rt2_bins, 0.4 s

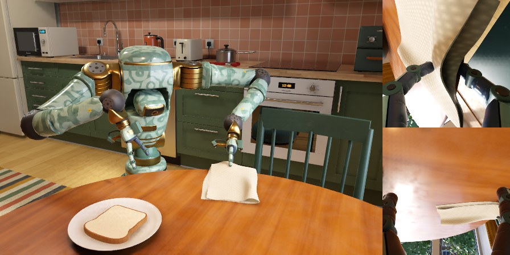R 400 -76 82, 21 36 -91, -86 50 0, 83, tips 0 -50 96, 0 50 97. L 379 205 13, 73 -37 -57, -51 26 -82, 19, tips 0 15 97, 0 -15 97. Camera 1219 -195 417, -91 29 -29, 31 95 0

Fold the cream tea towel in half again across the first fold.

0 128 128 128 128 128 128 0 128 128 128 128 128 128 126 130 126 128 128 128 245 128 122 128 128 132 128
